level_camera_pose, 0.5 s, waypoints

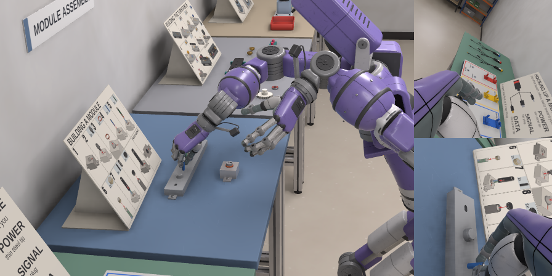R -116 940 1897, -27 89 35, -79 0 -62, 0, tips 15 36 124, 17 54 126, 6 44 72, -10 41 63. L 61 616 1408, -89 43 13, 2 -26 96, 96, tips 15 12 123, 21 -106 124, 4 -106 125, -13 -107 122. Base. Camera 988, -2 41 91, 100 5 0
R471735724473589535421500438000t500500500i500500500m500500500r500500500 L515654602411543513502474596096t500500500i500500500m500500500r500500500 B500500500

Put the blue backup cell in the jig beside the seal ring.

R471732724t501509497i502491497m500500495r500500495
